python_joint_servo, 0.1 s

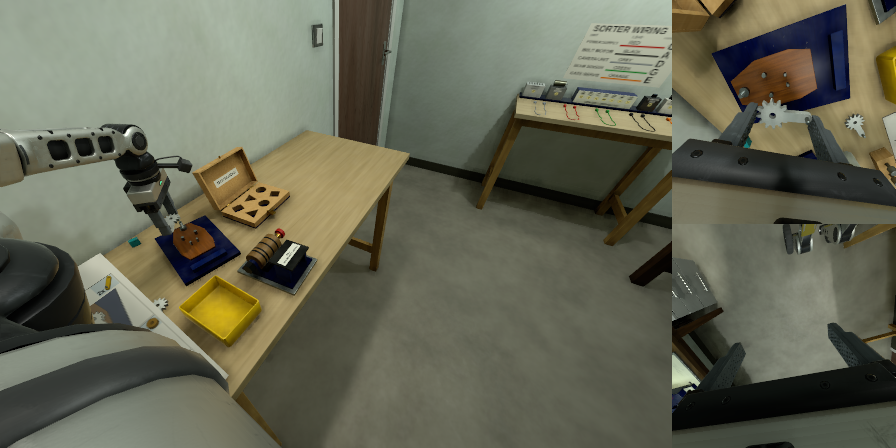R joints 153 63 -110 109 -51 115 -130, 302 -295 466, 0 0 -100, 0 100 0, 110. L joints 71 94 -93 66 100 -71 110, 278 673 113, 0 0 -100, -65 -76 0, 68. Torso joints 457. Base. Head 34 42. Camera 109 47 538, 62 42 -66, 57 -82 0
right.servo_j([2.671, 1.107, -1.928, 1.906, -0.890, 2.008, -2.275])
right.gripper.move(0.110)
left.servo_j([1.246, 1.638, -1.615, 1.151, 1.746, -1.247, 1.917])
left.gripper.move(0.068)
torso.move(0.457)
base.move(0.000, 0.000, 0.000)
head.move(0.601, 0.726)

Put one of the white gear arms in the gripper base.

left.servo_j([1.189, 1.598, -1.670, 1.111, 1.807, -1.147, 1.895])
left.gripper.move(0.058)
head.move(0.601, 0.724)
